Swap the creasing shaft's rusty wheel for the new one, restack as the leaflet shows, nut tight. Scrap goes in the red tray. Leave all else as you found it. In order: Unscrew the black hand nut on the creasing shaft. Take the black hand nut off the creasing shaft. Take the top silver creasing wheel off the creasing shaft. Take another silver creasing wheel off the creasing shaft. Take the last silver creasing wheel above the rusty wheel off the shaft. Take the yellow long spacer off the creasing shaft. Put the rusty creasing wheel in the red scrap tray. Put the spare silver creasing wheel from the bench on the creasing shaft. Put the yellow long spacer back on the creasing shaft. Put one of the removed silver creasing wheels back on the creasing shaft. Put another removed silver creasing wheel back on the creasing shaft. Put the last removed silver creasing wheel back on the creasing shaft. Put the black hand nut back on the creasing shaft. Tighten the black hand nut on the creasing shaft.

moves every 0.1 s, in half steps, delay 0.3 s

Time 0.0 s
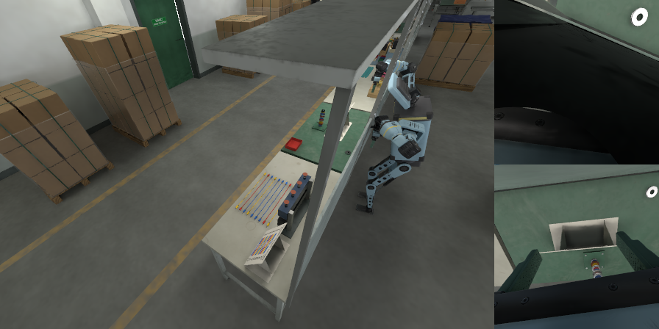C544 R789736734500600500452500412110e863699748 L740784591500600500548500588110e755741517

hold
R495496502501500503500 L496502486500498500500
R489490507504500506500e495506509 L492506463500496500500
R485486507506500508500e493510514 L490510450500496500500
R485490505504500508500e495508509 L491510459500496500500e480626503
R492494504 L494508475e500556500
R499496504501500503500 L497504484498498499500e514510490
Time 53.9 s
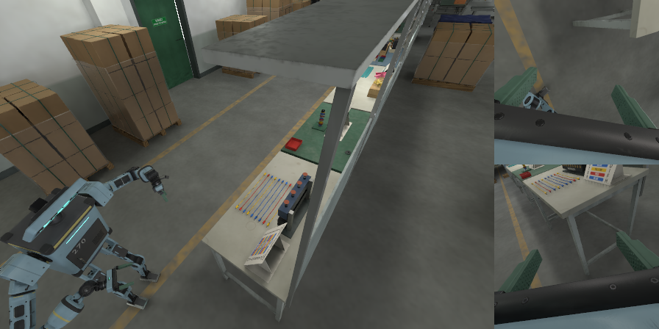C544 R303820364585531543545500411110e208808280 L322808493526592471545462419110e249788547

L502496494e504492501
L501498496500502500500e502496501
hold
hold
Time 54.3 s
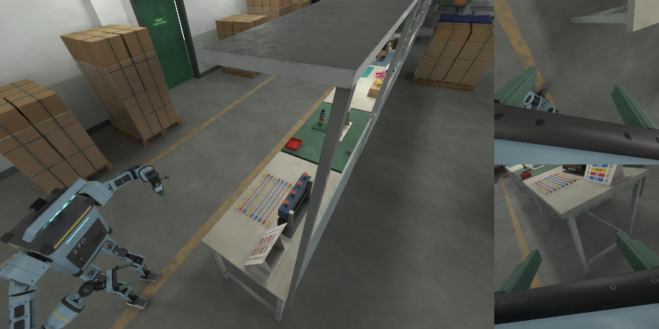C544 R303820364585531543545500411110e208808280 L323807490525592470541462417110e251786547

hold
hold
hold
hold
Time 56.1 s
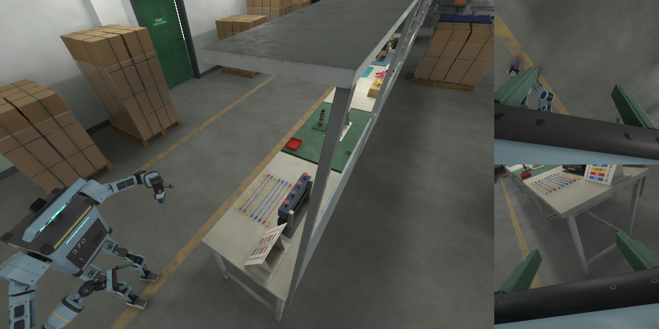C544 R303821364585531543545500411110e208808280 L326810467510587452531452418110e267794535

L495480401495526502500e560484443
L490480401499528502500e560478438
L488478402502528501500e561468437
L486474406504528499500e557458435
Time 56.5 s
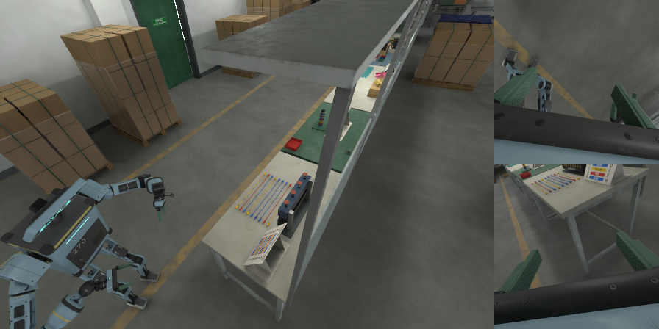C544 R303820364585531543545500411110e208808280 L326807447497585447518448416110e279793523

L484476412509528499500e553452434
L482472419512526496500e549444434
L482476426515524495500e542438436
L483476435515522493500e535434438
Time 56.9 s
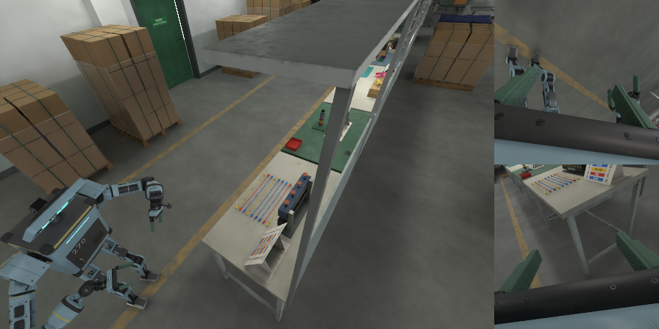C544 R303820364585531543545500411110e208808280 L324803426485586451500450413110e292784509

L484476443518520491500e528430440
L487482453519518490500e521430442
L489482460519516488500e513428445
L492480468520512486500e508430448
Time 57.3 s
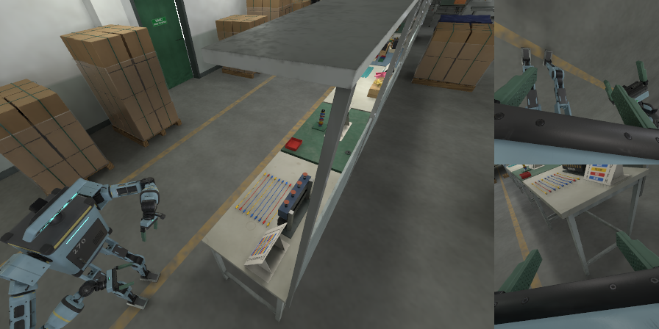C544 R303820364585531543545500411110e208808280 L320797411482592464482461410110e300770495

L497482473519510488500e504434453
L500484481519508488500e500438458
L503484486517506487500e496442463
L503484491517504489500e494448468
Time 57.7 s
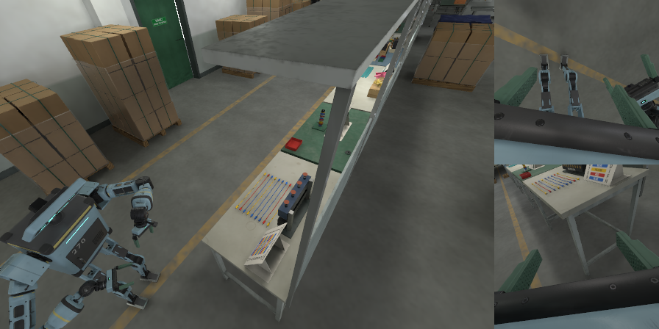C544 R303820364585531543545500411110e208808280 L318793403487597480469477408110e302755484

L505486493514504490500e493458472
L506488496512502491500e493466478
L503486497509502493500e491468482
L503496499506500496500e494482487
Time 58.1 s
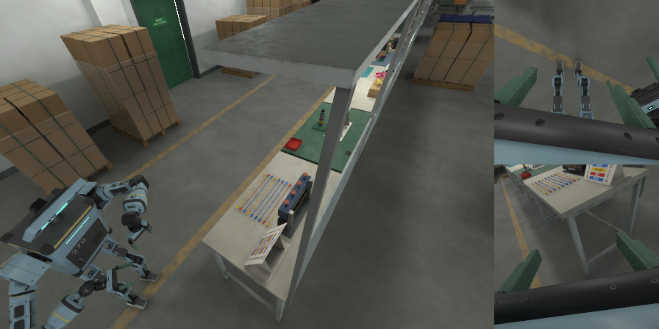C544 R303821364585531543545500411110e208808280 L319790400495600494464492407110e301744476

L503494499503500497500e496486492
hold
hold
hold
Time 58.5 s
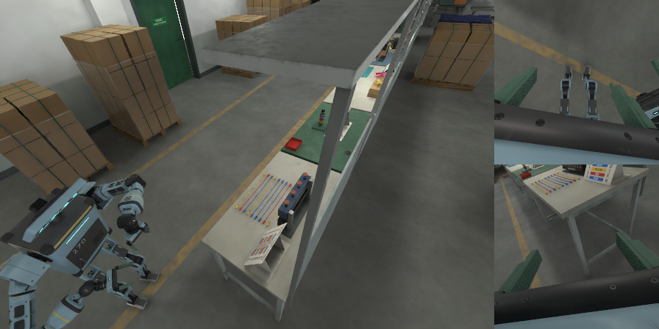C544 R303820364585531543545500411110e208808280 L319788399499600499463499407110e299739474

hold
hold
hold
hold
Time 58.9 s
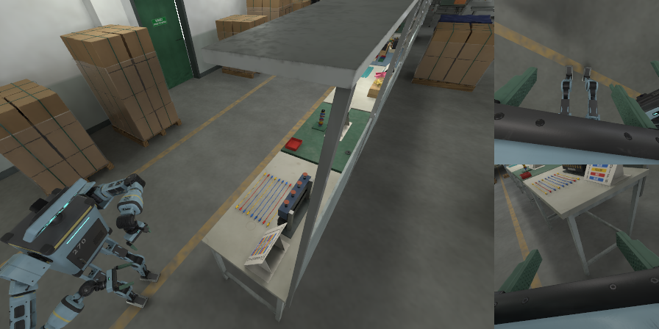C544 R303820364585531543545500411110e208808280 L319788399500600500463500407110e300739473

B500501500
B501502500
B501504499
B501506499
B502507499
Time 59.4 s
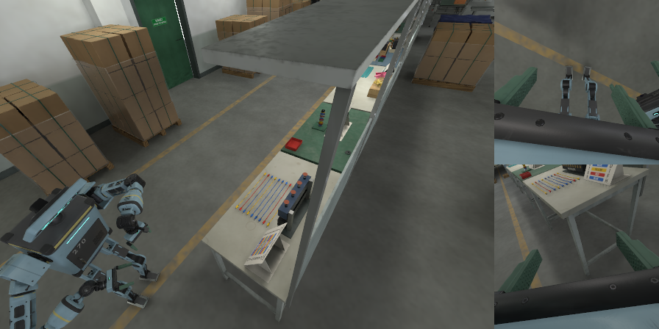C544 R303820365585531543545500411110e209808280 L320788399500600500463500407110e300739474

B502509499
B502510499
B503512498
B503513498
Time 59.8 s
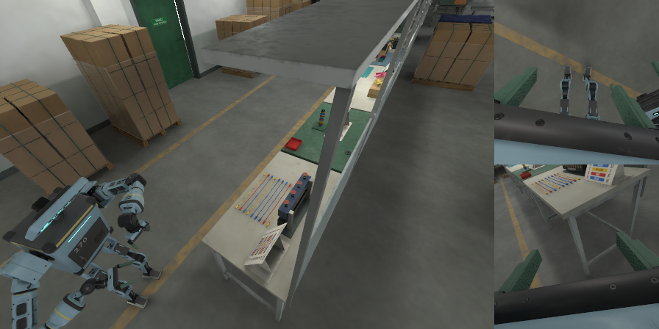C544 R304820367585531543545500411110e209808283 L321788402500600500463500407110e301739476

B503515498
B504516498
B505517497
B505519497
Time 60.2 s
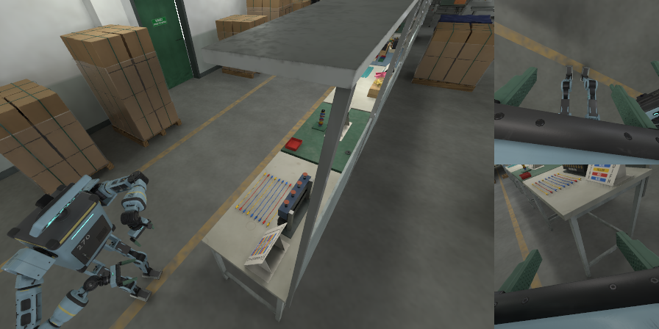C544 R306820372585531542545500410110e211808288 L323788406499600500462500407110e304739481

B505520497
B505521497
B505523497
B505525497
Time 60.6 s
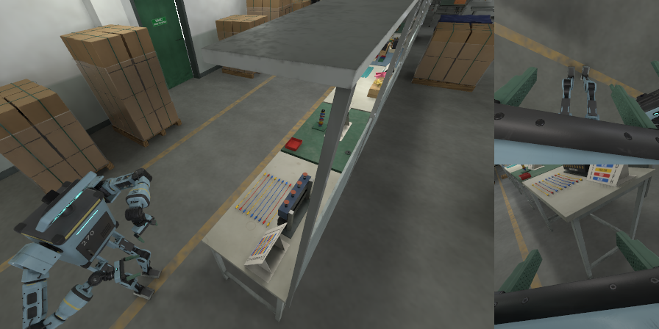C544 R310820378585531542544500410110e214808296 L327788413499600500461500408110e308739487

B506526497
B507526496
B507527496
B507529496
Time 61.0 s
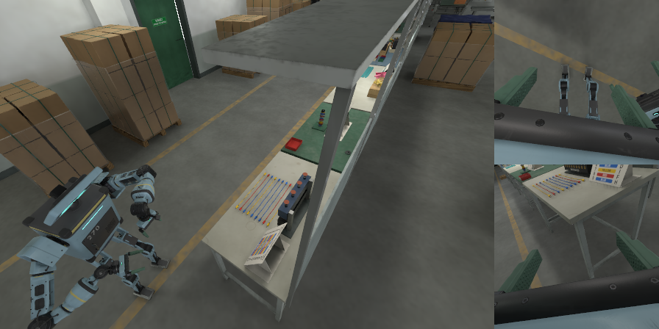C544 R314820387586531541543500410110e217808305 L331788421500600500461500408110e314739496

B507530496
B507531496
B508532495
B508534495
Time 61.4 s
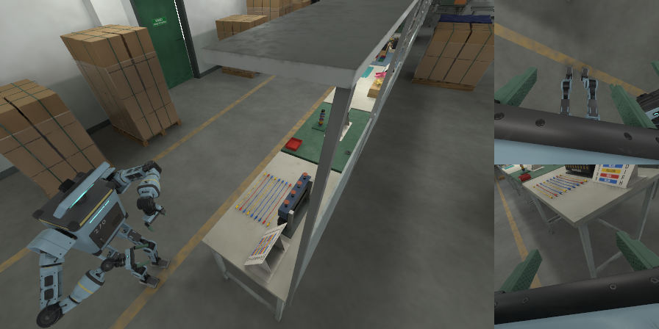C544 R319820397586531540542500409110e221808316 L337788431499600500459500409110e320739506

B508534495
B508535495
B509536495
B509537495
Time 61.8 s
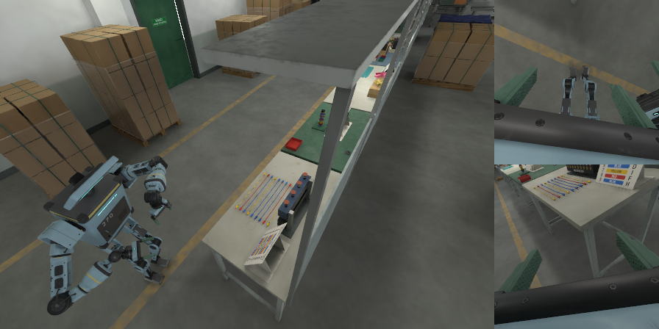C544 R325820408587531538541500409110e226808329 L344788442499600500458500409110e328739517

B509537495
B509538495
B509538495
B509539494
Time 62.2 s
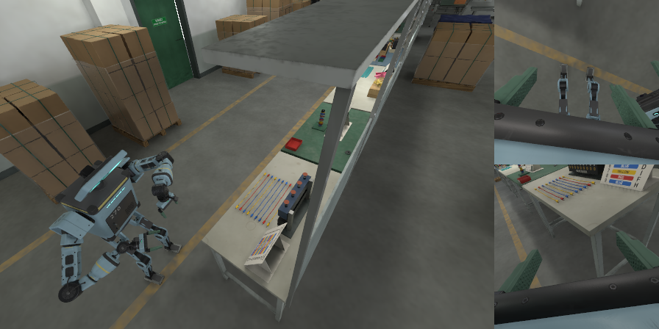C544 R332820421587531537539500408110e232808343 L351788455499600500457500410110e337739530

B510540494
B510540494
B510540495
B510541495
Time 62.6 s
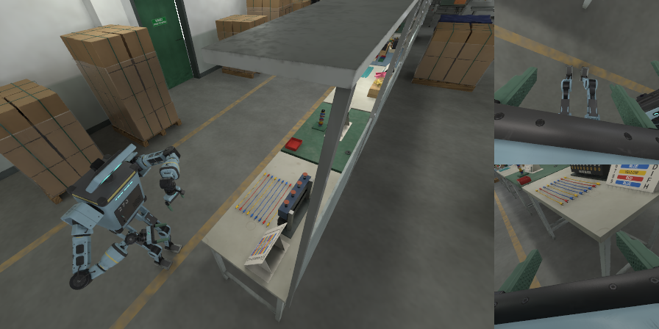C544 R339820434588531536538500407110e239808358 L359788468500600500455500411110e346739543

B510541494
B510541494
B510542494
B510542494
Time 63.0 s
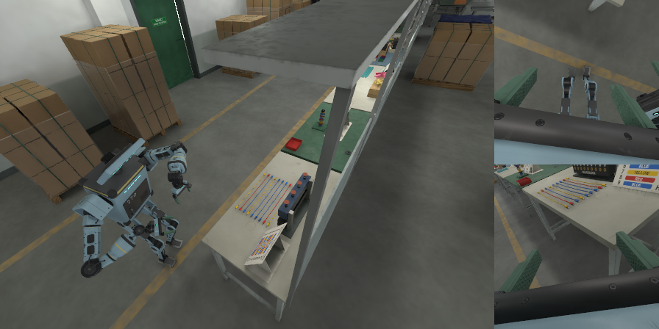C544 R348820448589531534536500407110e246808374 L368788481499600500454500411110e356739557

B510542494
B510542494
B510542494
B510541494
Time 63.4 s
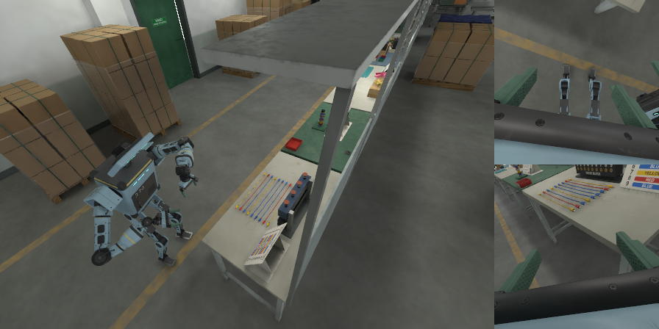C544 R357820462589531533534500406110e253808390 L377788495499600500452500412110e367739571

B510541495
B510541495
B510541494
B510541494
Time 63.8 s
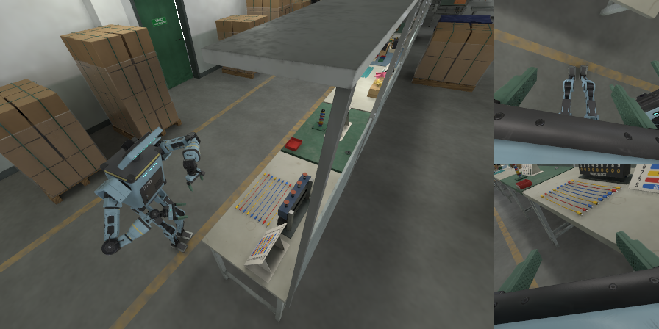C544 R365820476590531531533500406110e261808405 L387788508499600500451500413110e377739584

B509540494
B509539495
B510539495
B510539495
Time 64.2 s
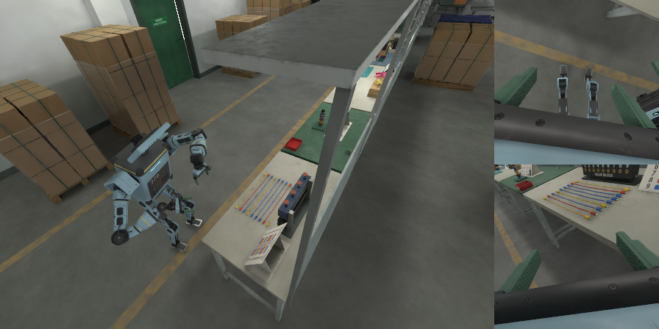C544 R374820489590531529531500405110e268808421 L397788521499600500449500414110e388739598

B509538494
B509537494
B509537495
B508536495
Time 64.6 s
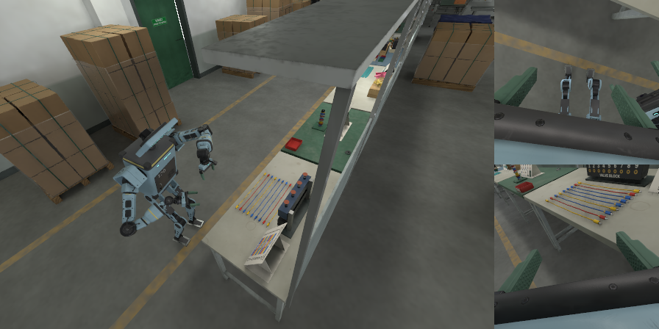C544 R383821502591531528530500404110e276808435 L406788533499600500448500415110e399739610

B508535495
B508534495
B508533496
B508532496
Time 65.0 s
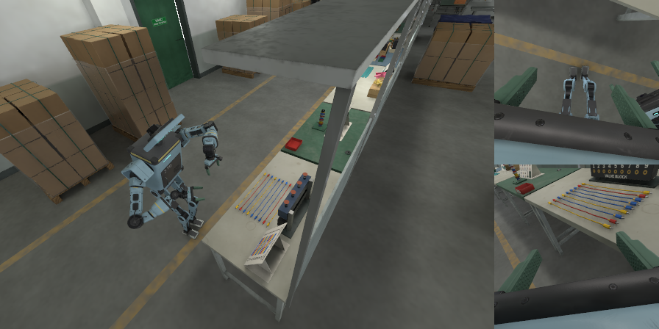C544 R391820514591531527528500404110e283808448 L414788545499600500447500416110e409739621

B508531496
B507530495
B507529496
B507528496
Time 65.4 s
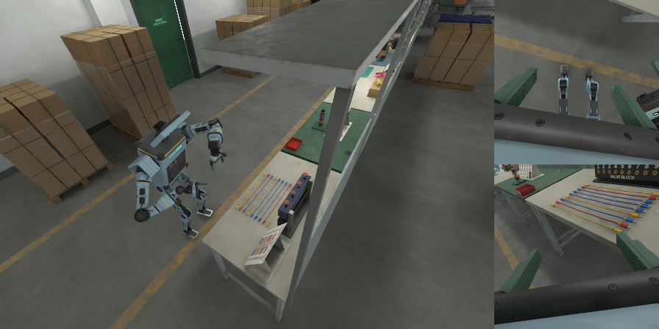C544 R399820524592531525527500404110e290808460 L423788555499600500445500416110e418739631

B507527496
B506526496
B506525497
B505523497
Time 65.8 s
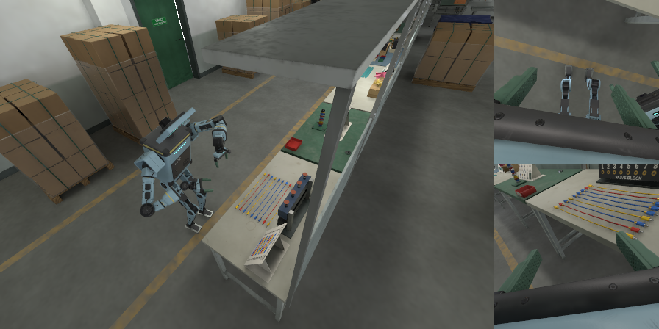C544 R406820533592531524526500403110e296808470 L430788563499600500444500417110e426739640

B505522497
B505520497
B505519497
B504518497
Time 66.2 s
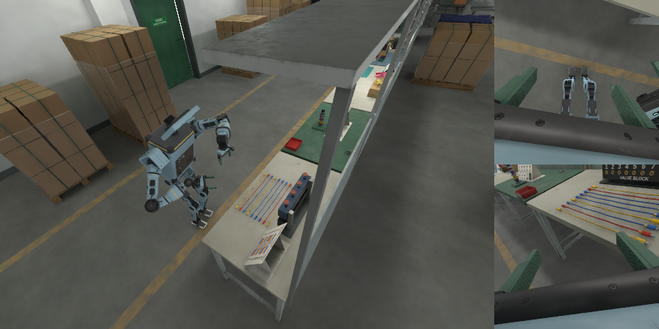C544 R411820540592531523525500403110e301808479 L436788570499600500444500417110e432739647

B504516498
B503515498
B503513498
B503512498
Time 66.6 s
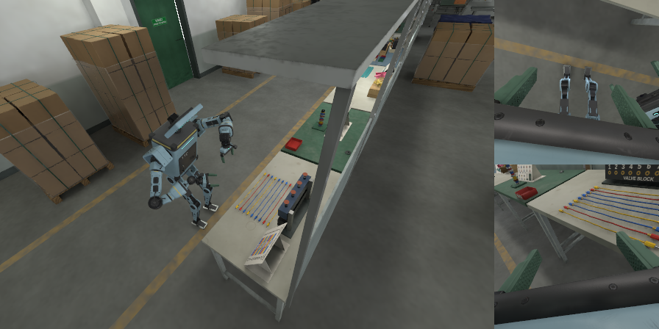C544 R415820545592531523524500403110e304808483 L440788575499600500443500418110e437739651

B503510499
B502509499
B501507499
B501506499
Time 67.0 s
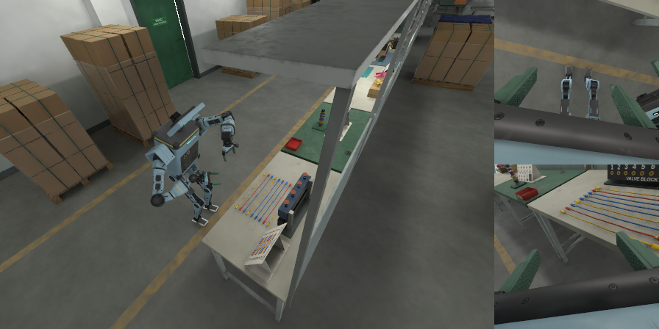C544 R419820549592531522523500403110e308808489 L443788579499600500443500418110e441739656

B501504500
B501503500
hold
hold
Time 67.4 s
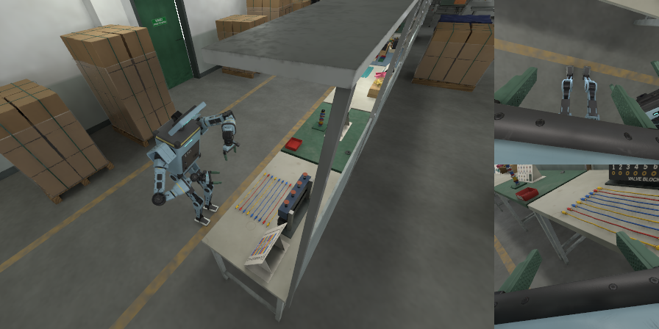C544 R420820551592531522523500403110e309808491 L445788581499600500442500418110e443739658

B500502500
B501504500
B501506500
B502507500
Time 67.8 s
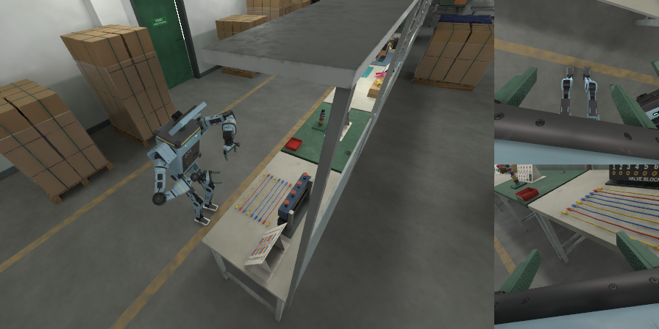C544 R421820551592531522523500403110e309808492 L445788581500600500442500418110e443739658

B502509500
B502511500
B502512500
B503514500
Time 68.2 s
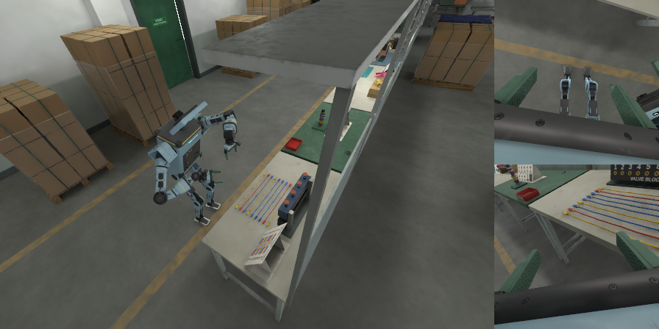C544 R423820554592531522523500403110e311808494 L447788584499600500442500418110e445739661

B503515500
B504517500
B504518500
B504520500
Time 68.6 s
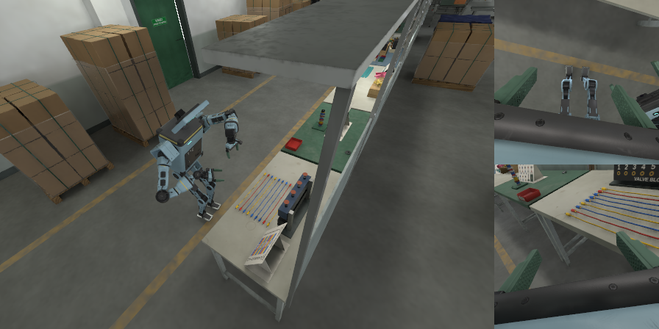C544 R426820559592531522523500403110e315808499 L451788589499600500442500418110e449739666

B504522500
B505523500
B505524500
B505525500
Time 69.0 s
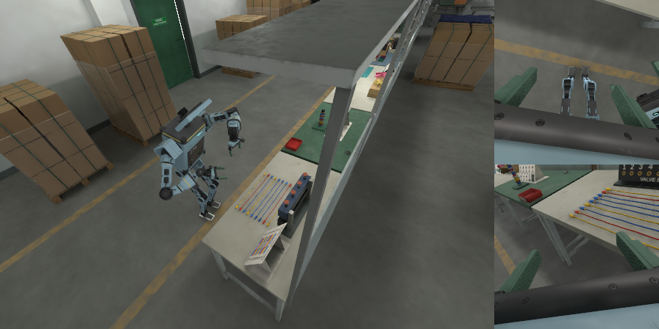C544 R431820566592531522523500403110e320808506 L456788596499600500442500418110e454739672

B506527500
B506528500
B506529500
B506531501
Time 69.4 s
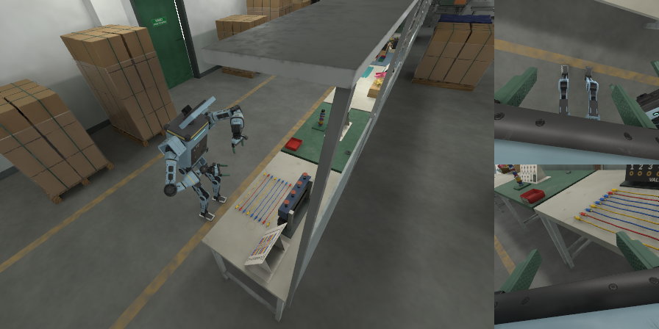C544 R438820574592531522523500403110e327808515 L463788604500600500442500418110e461739681

B507532501
B507533500
B507533500
B507534500
